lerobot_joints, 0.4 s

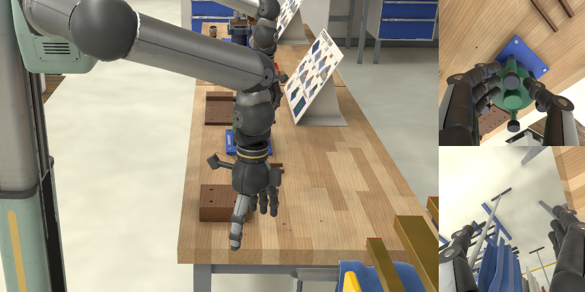R joints 105 66 -124 103 -67 2 61, 477 -413 191, 1 2 -100, 43 90 3, 122, tips 0 -71 144, 23 69 147, 0 69 147, -23 69 147. L joints 77 52 -93 84 -76 -6 159, 549 366 148, 0 0 -100, -78 -63 0, 35, tips 0 27 145, 23 -25 146, 0 -26 147, -23 -25 147. Torso joints 916. Base. Camera 415 -1407 806, 0 91 -41, 100 1 1
{"right_j1.pos": 104.8, "right_j2.pos": 65.7, "right_j3.pos": -124.5, "right_j4.pos": 102.7, "right_j5.pos": -66.8, "right_j6.pos": 2.1, "right_j7.pos": 60.9, "right_grip.pos": 97, "right_thumb_x.pos": 0.0, "right_thumb_y.pos": -70.6, "right_thumb_z.pos": 144.4, "right_index_x.pos": 23.0, "right_index_y.pos": 68.6, "right_index_z.pos": 146.7, "right_middle_x.pos": 0.0, "right_middle_y.pos": 69.3, "right_middle_z.pos": 147.1, "right_ring_x.pos": -23.0, "right_ring_y.pos": 68.7, "right_ring_z.pos": 146.7, "left_j1.pos": 77.5, "left_j2.pos": 52.3, "left_j3.pos": -92.6, "left_j4.pos": 83.5, "left_j5.pos": -76.4, "left_j6.pos": -6.4, "left_j7.pos": 159.4, "left_grip.pos": 28, "left_thumb_x.pos": 0.0, "left_thumb_y.pos": 27.1, "left_thumb_z.pos": 145.0, "left_index_x.pos": 23.0, "left_index_y.pos": -25.2, "left_index_z.pos": 146.4, "left_middle_x.pos": 0.0, "left_middle_y.pos": -25.7, "left_middle_z.pos": 146.7, "left_ring_x.pos": -23.0, "left_ring_y.pos": -25.2, "left_ring_z.pos": 146.8, "t1.pos": 916.5, "forward.pos": 0.0, "left.pos": 0.0, "turn_left.pos": 0.0}

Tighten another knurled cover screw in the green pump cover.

{"right_j1.pos": 104.8, "right_j2.pos": 65.7, "right_j3.pos": -124.5, "right_j4.pos": 102.7, "right_j5.pos": -66.8, "right_j6.pos": 2.1, "right_j7.pos": 60.9, "right_grip.pos": 97, "right_thumb_x.pos": 0.0, "right_thumb_y.pos": -70.5, "right_thumb_z.pos": 144.5, "right_index_x.pos": 23.0, "right_index_y.pos": 69.4, "right_index_z.pos": 147.1, "right_middle_x.pos": 0.0, "right_middle_y.pos": 69.3, "right_middle_z.pos": 147.0, "right_ring_x.pos": -23.0, "right_ring_y.pos": 68.6, "right_ring_z.pos": 146.8, "left_j1.pos": 77.4, "left_j2.pos": 52.2, "left_j3.pos": -92.5, "left_j4.pos": 83.3, "left_j5.pos": -76.6, "left_j6.pos": -6.4, "left_j7.pos": 160.2, "left_grip.pos": 20, "left_thumb_x.pos": 0.0, "left_thumb_y.pos": 21.9, "left_thumb_z.pos": 145.0, "left_index_x.pos": 23.0, "left_index_y.pos": -21.2, "left_index_z.pos": 146.4, "left_middle_x.pos": 0.0, "left_middle_y.pos": -20.6, "left_middle_z.pos": 146.7, "left_ring_x.pos": -23.0, "left_ring_y.pos": -20.1, "left_ring_z.pos": 146.8, "t1.pos": 916.5, "forward.pos": -0.1, "left.pos": -0.1, "turn_left.pos": 0.0}
